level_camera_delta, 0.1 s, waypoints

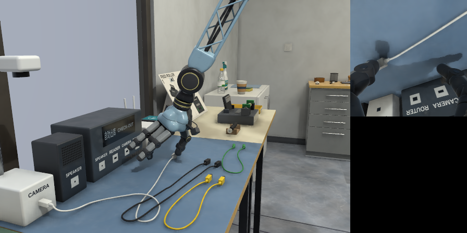R -40 340 1000, -32 93 18, -75 -14 -64, 102, tips 0 -64 176, 30 125 157, 0 61 178, -30 125 157. Camera 382, 0 21 98, 100 1 0

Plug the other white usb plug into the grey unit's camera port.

R496497502500499500501t500500500i500500500m500500500r500500501
